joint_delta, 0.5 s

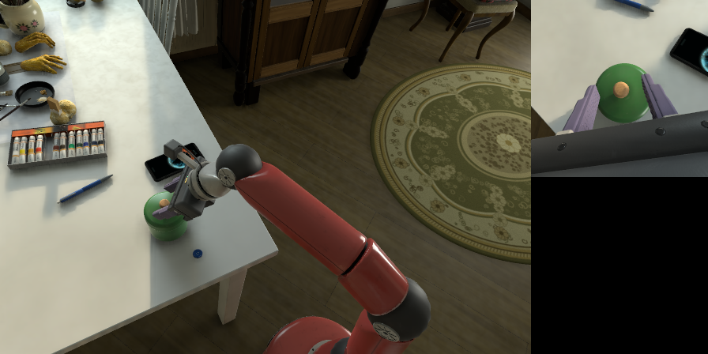R joints -24 3 3 78 17 63 153, 501 289 110, 40 50 -77, 78 -63 -1, 56. Torso joints 130. Camera 111 359 765, 45 -36 -82, -47 -88 13

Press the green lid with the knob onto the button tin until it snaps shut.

R511502493379497619520524
